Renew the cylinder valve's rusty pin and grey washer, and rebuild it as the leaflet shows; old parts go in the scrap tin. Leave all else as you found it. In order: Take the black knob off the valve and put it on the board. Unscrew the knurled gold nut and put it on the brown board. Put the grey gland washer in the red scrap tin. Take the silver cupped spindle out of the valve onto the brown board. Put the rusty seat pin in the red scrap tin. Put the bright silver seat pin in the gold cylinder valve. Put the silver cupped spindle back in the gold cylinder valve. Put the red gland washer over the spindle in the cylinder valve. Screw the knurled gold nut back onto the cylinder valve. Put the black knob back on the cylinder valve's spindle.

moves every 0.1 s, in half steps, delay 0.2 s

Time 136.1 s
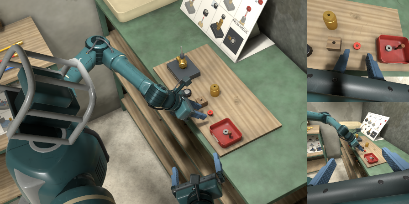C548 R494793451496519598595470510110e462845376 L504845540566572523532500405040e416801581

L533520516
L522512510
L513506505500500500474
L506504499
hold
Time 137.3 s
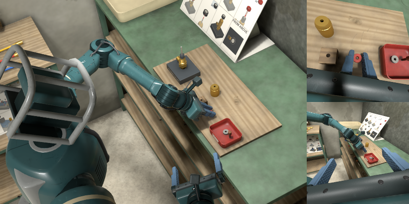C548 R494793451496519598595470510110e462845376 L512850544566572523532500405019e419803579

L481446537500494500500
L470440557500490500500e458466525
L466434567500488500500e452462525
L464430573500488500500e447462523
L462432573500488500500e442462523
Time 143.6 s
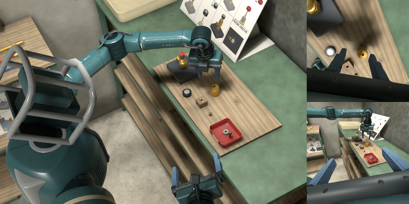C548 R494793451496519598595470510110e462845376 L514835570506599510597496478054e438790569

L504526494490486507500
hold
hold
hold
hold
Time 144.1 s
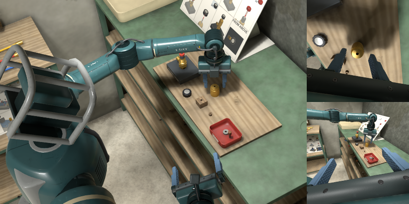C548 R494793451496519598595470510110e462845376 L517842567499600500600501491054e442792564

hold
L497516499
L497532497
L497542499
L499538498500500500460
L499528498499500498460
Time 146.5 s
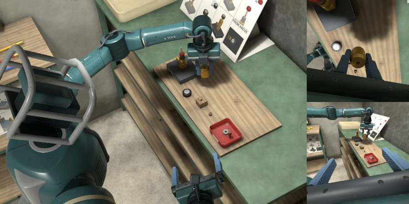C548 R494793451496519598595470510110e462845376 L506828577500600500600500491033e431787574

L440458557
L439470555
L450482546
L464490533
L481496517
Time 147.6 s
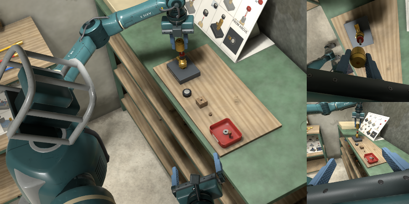C548 R494793451496519598595470510110e462845376 L487816594500600499600500491033e417783583

L505510526
L503516521
L501524513
L501530506
L502532504
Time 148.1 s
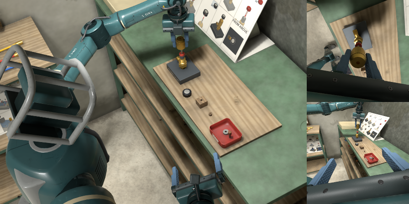C548 R494793451496519598595470510110e462845376 L488818599500600499600500491033e418784582

L498530501
L498526501
L500522500
L500516500
L500516500
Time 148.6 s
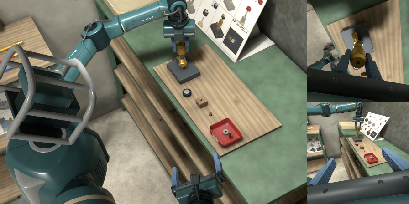C548 R494793451496519598595470510110e462845376 L488826599500600499600500491033e417787583

hold
hold
L498510505
L496506506
L497506503
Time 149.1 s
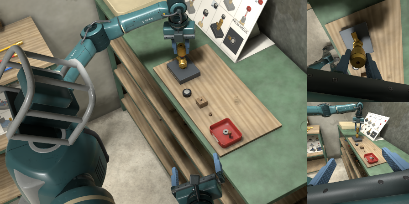C548 R494793450496519598595470510110e462845376 L488826599501600499600499491033e417787583

L498506501
L501506502
L502506504
hold
L499506503
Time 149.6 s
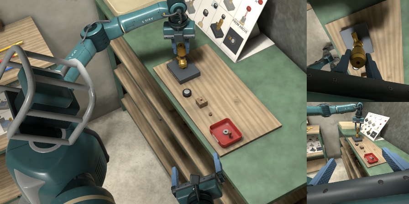C548 R494793450496519598595470510110e462845376 L488826599500600499600500491033e417787582

hold
hold
L498506505
L496506506
L495506504
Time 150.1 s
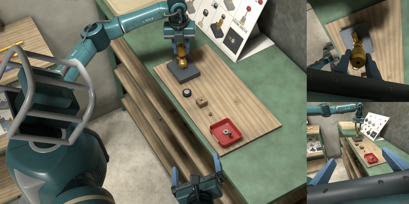C548 R494793450496519598595470510110e462845376 L488826599500600499600500491033e417787582

L496506502
L497506499
L499506498
L503506501
L503506503
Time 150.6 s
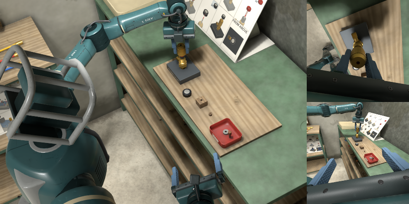C548 R494793451496519598595470510110e462845376 L488826599501600499600499491033e416787583

L502504505
L499504507
L497506508
L496506506
L496506502
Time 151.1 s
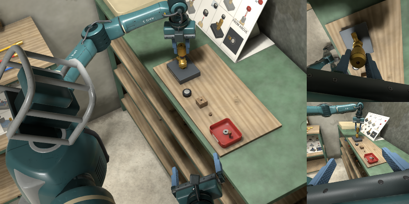C548 R494793450496519598595470510110e462845376 L488826599500600499600500491033e417787582

L498506501
hold
hold
L496506502
L495506502
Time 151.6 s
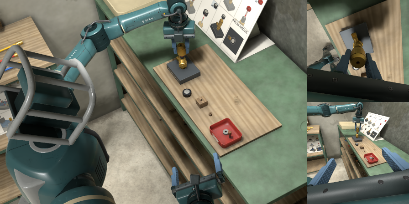C548 R494793450496519598595470510110e462845376 L488826599500600499600500491033e417787583

L496506500
L498506496
L501506497
L504504500
L506500504
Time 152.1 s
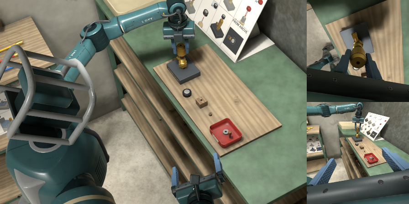C548 R494793451496519598595470510110e462845376 L488827599500600499600500491033e416787583

L502498505
L498498505
L495498504
L494500501
L495500498
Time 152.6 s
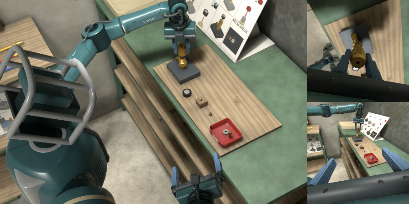C548 R494793451496519598595470510110e462845376 L488827600500600499600500491033e417787582

L498500496
L503498497
hold
hold
L500500500
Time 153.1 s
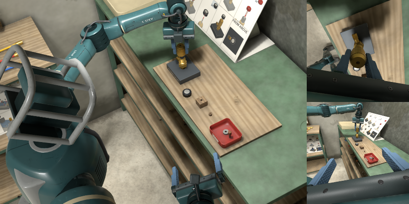C548 R494793451496519598595470510110e462845376 L488827599500600499600500491033e417787583

hold
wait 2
L500514500
L498528501
L499530503
L499522503
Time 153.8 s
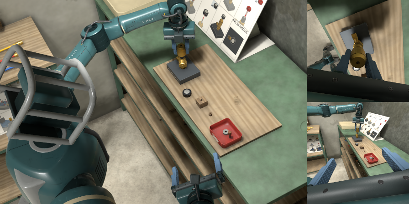C548 R494793451496519598595470510110e462845376 L488829599500600499600500491033e416788583

L500516500
L499514498
hold
hold
L499510498
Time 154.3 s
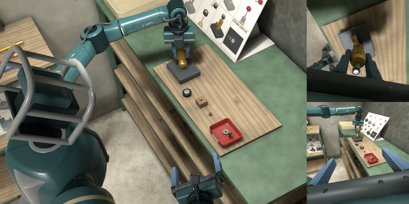C548 R494793450496519598595470510110e462845376 L488832600501600500600499491033e416789583

L500506496
L501506497
L503506501
L499506503
L496506502
hold
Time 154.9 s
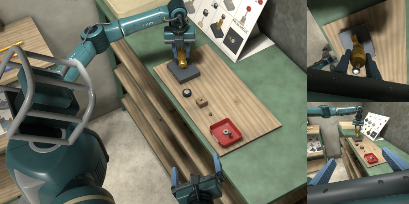C548 R494793450496519598595470510110e462845376 L488832599500600499600500491033e416789583

L498506501
L500506500
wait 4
L498510501
L498514501
hold
hold
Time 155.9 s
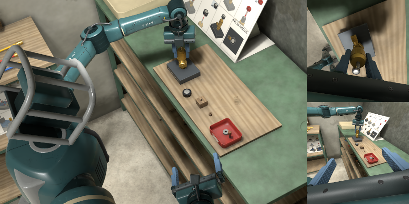C548 R494793450496519598595470510110e462845376 L488832599501600499600499491033e416789583

L497510499
L497506497
L498506496
L501506497
L504506500
L503506503
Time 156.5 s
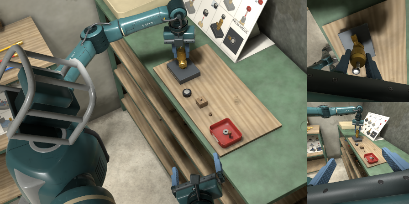C548 R494793451496519598595470510110e462845376 L488832599500600500600500492033e416789583

L502506504
L497506503
L495506504
L495506502
L495506498
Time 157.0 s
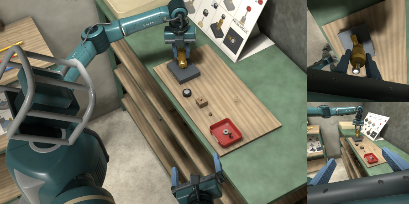C548 R494793450496519598595470510110e462845376 L488832599500600499600500491033e416789583

L497506497
L499506498
L500506500
L501506502
hold
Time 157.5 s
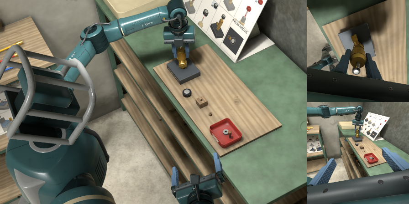C548 R494793451496519598595470510110e462845376 L488832599500600499600500491033e416789583

hold
L500510500
L500514500
hold
hold
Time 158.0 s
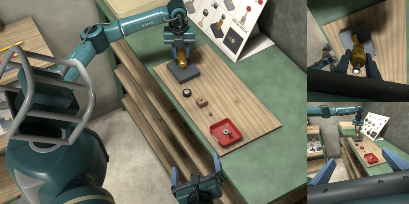C548 R494793450496519598595470510110e462845376 L488832599501600499600499491033e416789583

L503510501
L504506500
L505506502
L502506505
L498506505
L493506505
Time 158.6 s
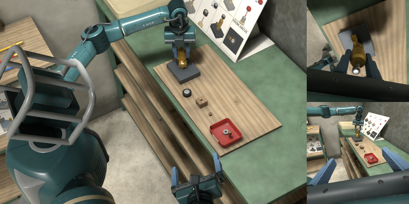C548 R494793451496519598595470510110e462845376 L488832599500600499600500491033e417789582

L492506501
L492506497
L498506495
L502506495
L505506498
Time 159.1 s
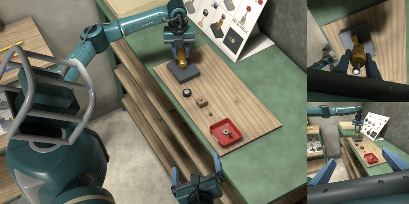C548 R494793451496519598595470510110e462845376 L488832599501600500600499491033e415789583

L506506499
L503506501
L497502503
hold
hold
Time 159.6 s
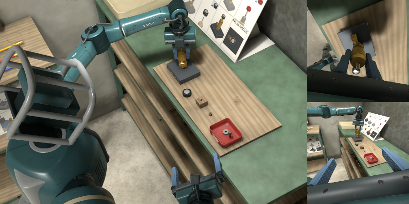C548 R494793450496519598595470510110e462845376 L488833599500600499600500491033e416790583

hold
hold
L498506505
L498510505
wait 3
L498502505503542501500
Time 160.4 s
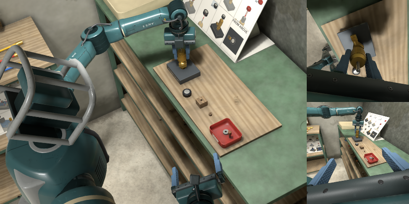C548 R494793450496519598595470510110e462845376 L488834599500600499600500491034e416790583

L498502505502586499500
L498502505502606499500
L498502505502608499500
L500502504502608499500
L500502504500610500500
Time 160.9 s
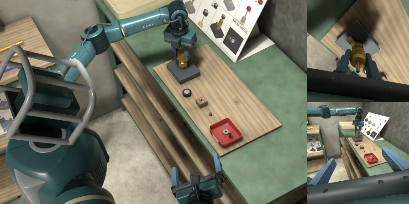C548 R494793450496519598595470510110e462845376 L488834599500600499579500439033e416790583

L500502504500610500500
L502502504499608498500
L502502504499606498500
L502502504499608498500
L501502502499608498500
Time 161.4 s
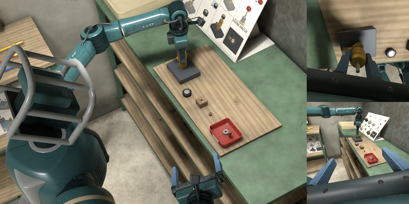C548 R494793451496519598595470510110e462845376 L488834599499600500494500400033e416789583

L501502502499608498500
L501502502500608500500
L500502500500610500500
L500502500498608501500
L500502500498608501500
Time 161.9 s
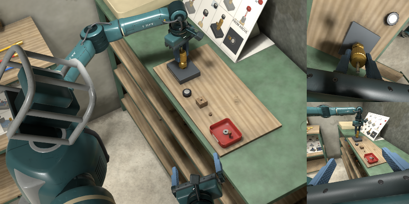C548 R494793451496519598595470510110e462845376 L488834599500600501415500448033e416789583

L500502500498608501500
L498502501498608501500
L497502499498608501500
L497502499498608501500
L497502499498608501500
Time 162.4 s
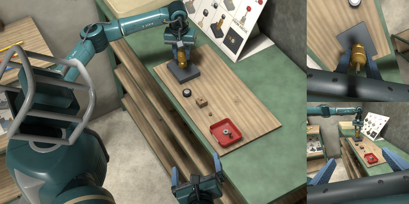C548 R494793451496519598595470510110e462845376 L488834599501600501409500540033e415788583

L497502499498602501500
L496502502498566501500
L496502502498524501514
L496502502498504501508
hold
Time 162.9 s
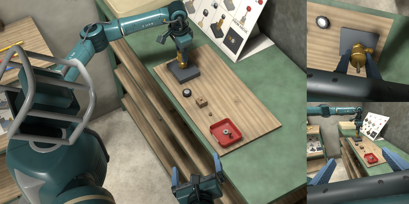C548 R494793451496519598595470510110e462845376 L489834599501600500463500593033e415788583

hold
hold
hold
hold
L500500500500454500500
L500500500501406502500e497496499
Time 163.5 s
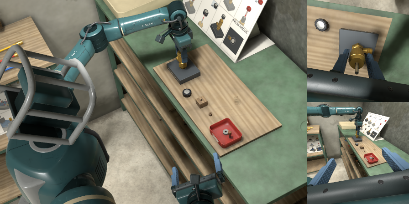C548 R494793451496519598595470510110e462845376 L488834600501600500463501593041e415788583

L500500500501384502500
L500498500502384499500
L500500500500384500500
L500500500500384500500
L500500500500384500500
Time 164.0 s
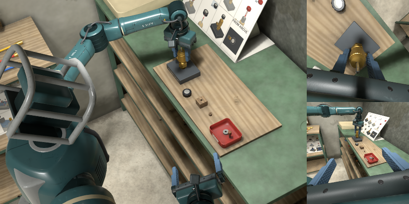C548 R494793451496519598595470510110e462845376 L488834599500600501406500535041e415788583

L500500500500384500500
L500500500500382500500
L500500500500384500500
L500500500500384500500
L500500500501382502500
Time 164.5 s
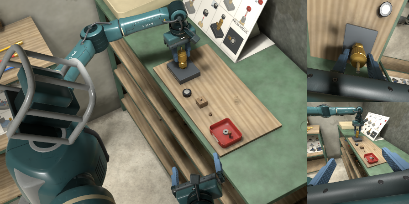C548 R494793451496519598595470510110e462845376 L488834600500600500423500437041e416789583

L500502500501382502500
L499502498500384500500
L500500500502386499500e496496502
L500498500502384499500
L500498500500384500500
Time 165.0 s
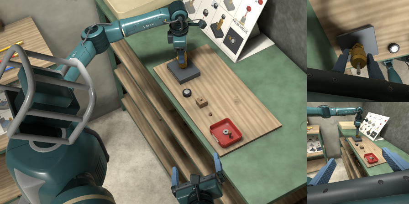C548 R494793451496519598595470510110e462845376 L488834599500600500516500401041e416789583

L500500500500384500500
L500502500500386500500
L500502500500384500500
L500500500500384500500
L500498500500382500500
